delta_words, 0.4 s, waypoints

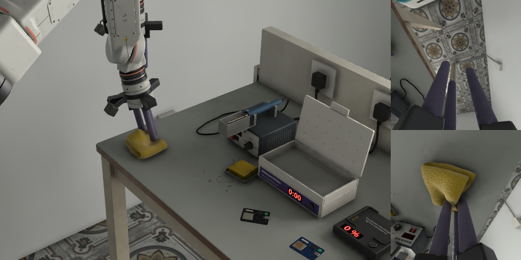R -107 899 1391, 22 97 -9, -97 22 -1, 16. L -161 807 1604, 0 100 0, -56 0 83, 40. Camera 919, 0 54 84, 100 -1 0

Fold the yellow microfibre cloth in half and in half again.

R right 1 down 1 near 3 tipright 2 close 2 L right 0
